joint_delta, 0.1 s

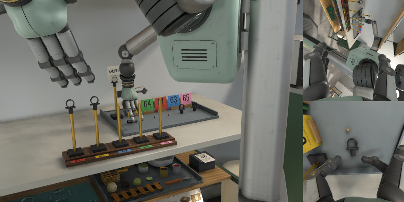R joints 84 62 -119 74 -55 6 -30, 497 -525 48, 1 0 -100, -71 71 0, 48, tips 0 -40 139, 23 103 129, 0 26 131, -23 102 129. L joints 55 143 -61 129 -40 85 -132, 207 366 495, 11 -87 -47, 24 -44 87, 126, tips 0 76 145, 23 -74 147, 0 -74 147, -23 -74 147. Torso joints 896. Base. Camera -89 827 527, 32 -91 -27, -95 -32 -3

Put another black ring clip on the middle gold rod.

R497494500491500504501488t500509490i500500500m500495500r500500500 Li500500500m500500500r500500500 B500500500
